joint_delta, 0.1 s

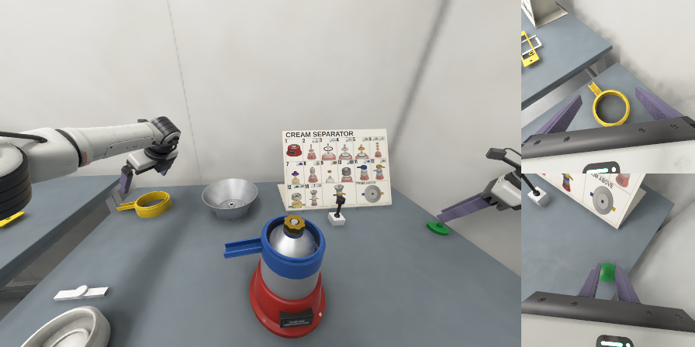R joints 106 66 -110 42 -59 76 -59, 551 -604 843, 39 23 -89, 51 -86 0, 34. L joints 107 16 -123 42 -100 79 86, 716 376 903, 33 58 -74, 87 -50 0, 128. Torso joints 210. Base. Camera 161 -4 1208, 89 -5 -46, -5 -100 0

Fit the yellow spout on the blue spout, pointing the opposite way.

R500500500501500500500500 L471506494516486475532500 B500500500
